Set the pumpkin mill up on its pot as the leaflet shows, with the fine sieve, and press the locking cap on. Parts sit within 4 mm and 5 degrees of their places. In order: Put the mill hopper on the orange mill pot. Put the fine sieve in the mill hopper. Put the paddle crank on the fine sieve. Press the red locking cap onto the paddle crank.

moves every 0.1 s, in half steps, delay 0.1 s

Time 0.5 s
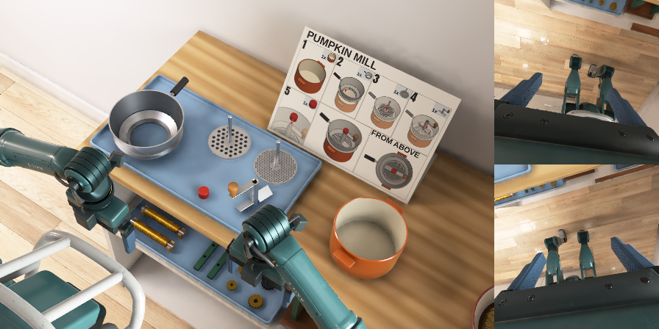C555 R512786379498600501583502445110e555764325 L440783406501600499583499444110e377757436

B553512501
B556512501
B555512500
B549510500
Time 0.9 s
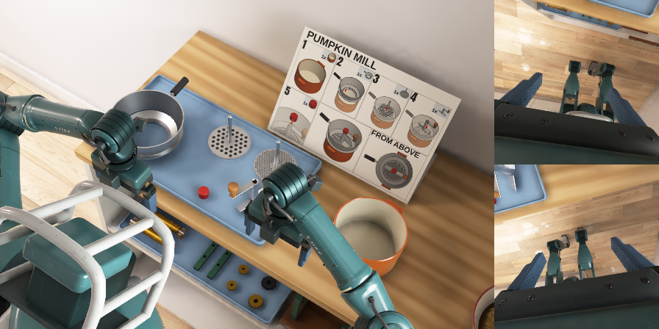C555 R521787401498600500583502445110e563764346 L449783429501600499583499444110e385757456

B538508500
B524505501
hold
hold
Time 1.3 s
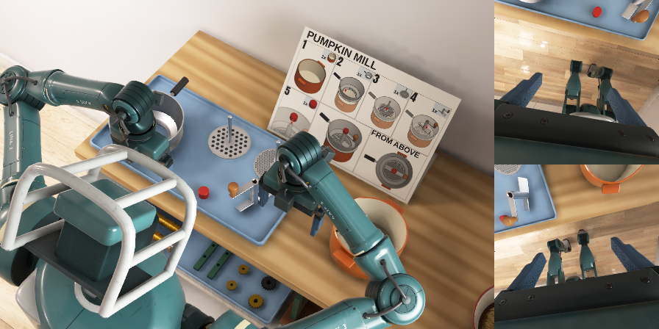C555 R527787415498600500583502445110e570764362 L455784443500600498583499444110e391757472

B499500500
B502500500
B504501500
B505501500
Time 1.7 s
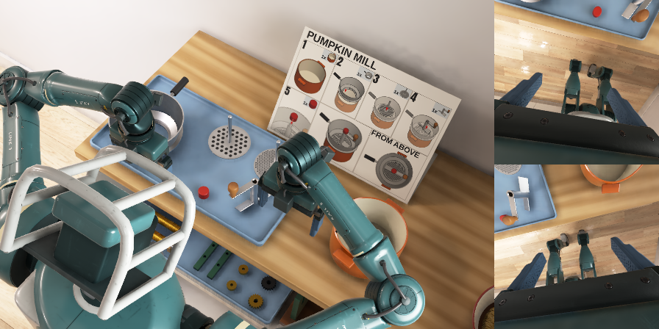C555 R527786414498600500583502445110e570764362 L455783442501600499583499444110e391757472

B506501500
B506501500
B507502500
B507502500
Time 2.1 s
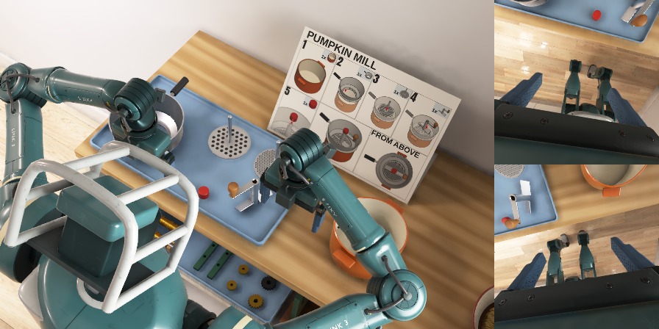C555 R528787417498600500583502445110e571764364 L456783445501600499583499444110e392757474

B508502500
B509502500
B509502500
B509502500
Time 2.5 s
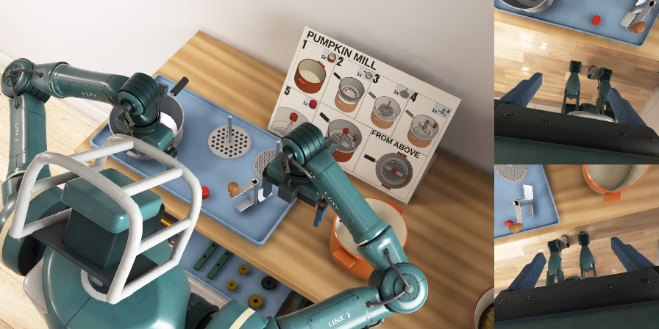C555 R530787421498600500583502445110e572764368 L457783448501600499583499444110e394757478

B510502500
B510502500
B511502500
B511502500
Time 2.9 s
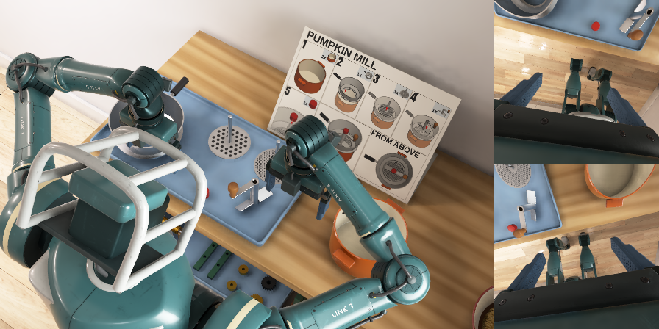C555 R531787425498600500583502445110e574764372 L459783452501600499583499444110e395757482

B511502500
B510502500
B510502501
B510502501
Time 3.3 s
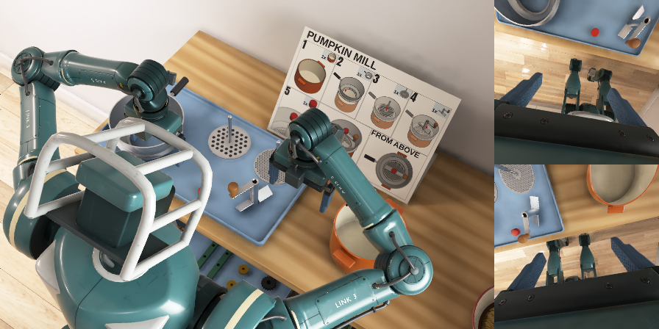C555 R533787429498600500583502445110e576764376 L461783456501600499583499444110e397757486

B510502500
B510502500
B510502500
B509502500
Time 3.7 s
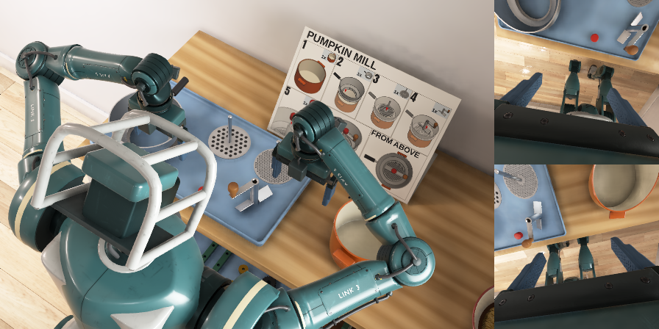C555 R535787433498600500584502445110e577764380 L462783460501600499583499444110e399757490

B508502500
B507502500
B507502500
B506501500
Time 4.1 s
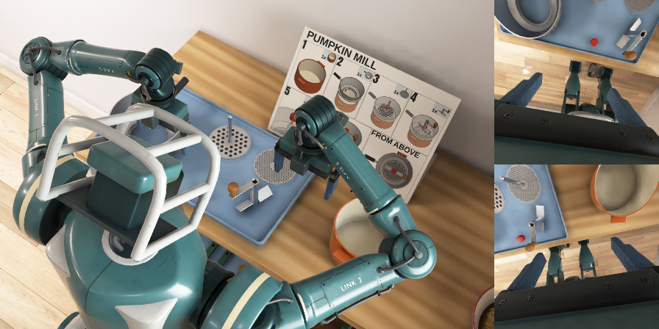C555 R536787436498600500584502445110e579764384 L464783463501600499583499444110e400757493

B506501500
B505501500
B504501500
B503500500
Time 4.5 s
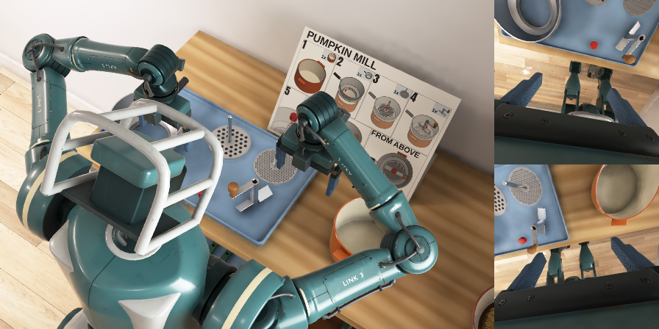C555 R537787439498600500584502445110e580764386 L465783466501600499583499444110e401757496

hold
hold
hold
hold
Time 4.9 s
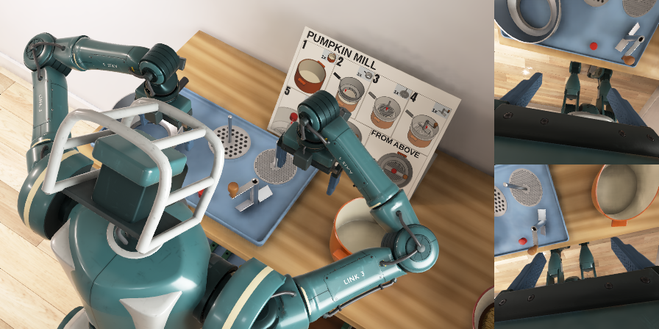C555 R537787439498600500583502445110e580764387 L465783467501600499583499444110e402757496

hold
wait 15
R502500496 L497500505500496500500
R505500494e505490487 L494502511499492502496e484492496
R509502487e507486477 L489506521499484502500e471486492
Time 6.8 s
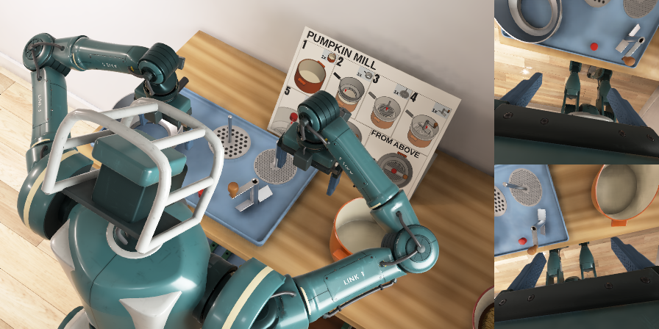C555 R538787439498600500584502445110e580764387 L465783467501600499584499446110e401757496

R512504481e511488470 L485508533498474504492e465486489
R515504476e513486462 L483510541496468503500e462490487
R519504472e511482456 L483512545496466503496e463492488
R520504470e510480454 L481512546498464504500e465498489
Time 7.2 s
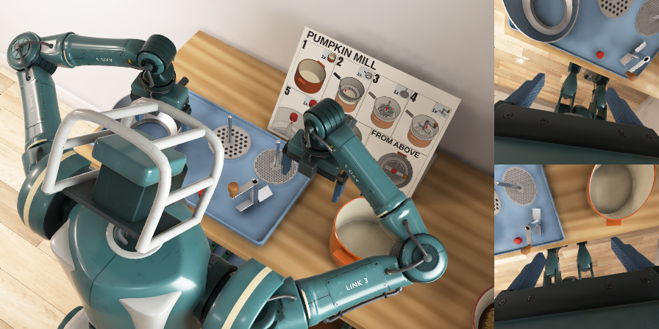C555 R540787434498600501584502445110e582761380 L461785475499600496593500463098e394754494

R519504472e509478453 L481512546497464505496
R519504472e507484456 L482512547497464505500
R519506472e506484454 L484512548497464505497
R519508472e503482454 L483512545497464505500
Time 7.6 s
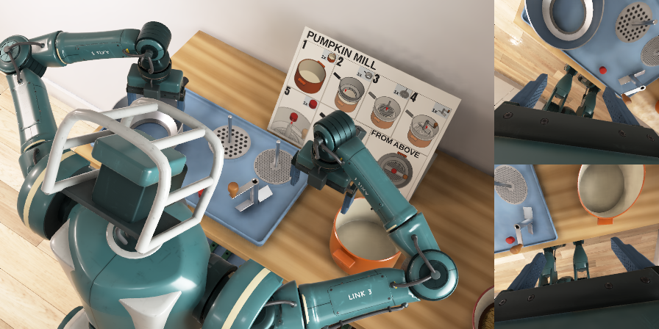C555 R545788428498600501584502445110e584757370 L457788485497600493599503490091e388755492

R518506473e503486454 L482510543498464504496
R518504473 L480510544498464504500
R518504473 L479512545497464505496
R516504472 L482512547497464505500
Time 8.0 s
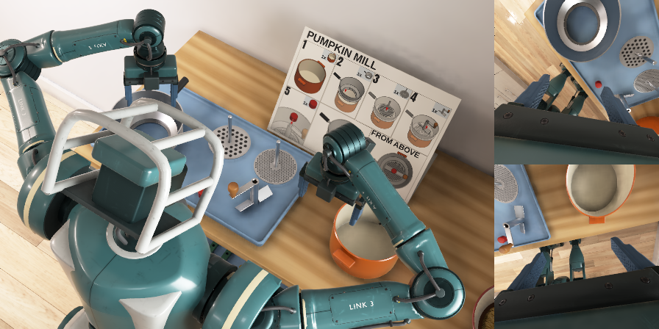C555 R549790422498600501584502445110e585754361 L453790495496599490598506517083e385757491

R517506471 L485512546498464504496
R517506471 L484512548498464504500
R517504471 L483512550497464505496
R517504471 L484512548497464505500
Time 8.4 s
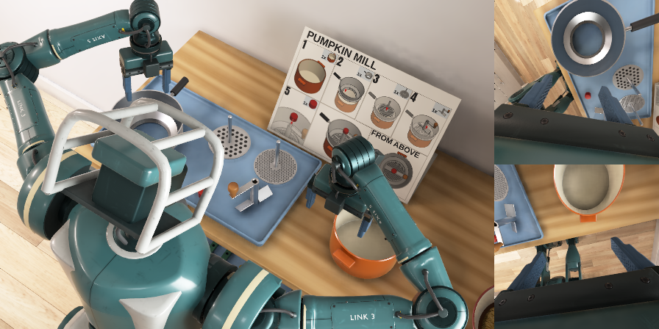C555 R552791416498600501584502445110e586757353 L449793505496599486590510543075e383759491

R519506472 L485512546498464504496
R520508470 L483512545498464504500
R518506469 L482512544497464505496
R517506471 L482512544497466505500
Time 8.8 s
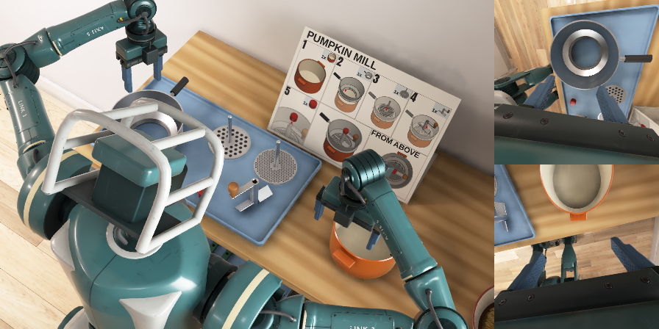C555 R556792409498600501583502445110e585759345 L445796515497598483575514565067e383760491

R518506473 L482514544498466504496
R519506472 L482514547498464504500e505498503
R520504470 L482514547497462505496e508494502
R521504468 L487512543497464505500
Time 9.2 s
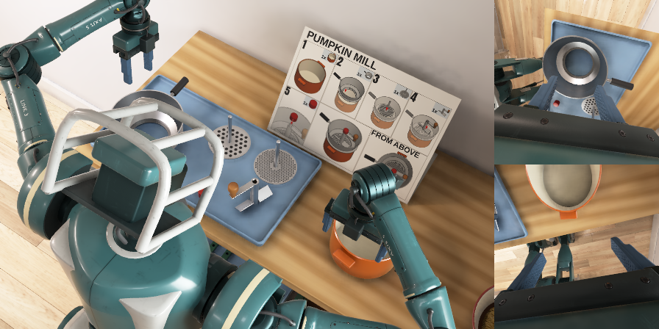C555 R560793403498600501584502445110e584761337 L441799525498598480554518582059e384760492

R521504468 L487514538498464504497
R517504471 L487518534498464504500
R516506472 L486522531498464504496
R518506473 L491526527497466505500
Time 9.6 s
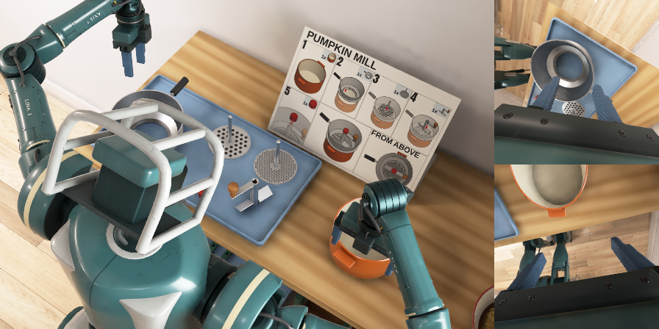C555 R564794397498600501584502445110e582764329 L439802532501597477533521592056e387761493

R519504472 L493530523497464505496
R520504470 L495534518498464504500
R518504469 L498536512498464504496
R517506471 L498540508497464505500
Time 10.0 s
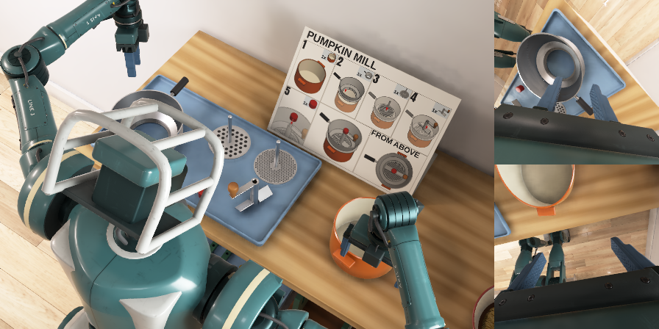C555 R568795390498600501584502445110e579766322 L437809537504597476503524597044e388763493

R516506472 L500542504497464505497
R515506476 L500540500498468504500
R513504480 L502534496497472501500
R510502485 L501524494497480501500
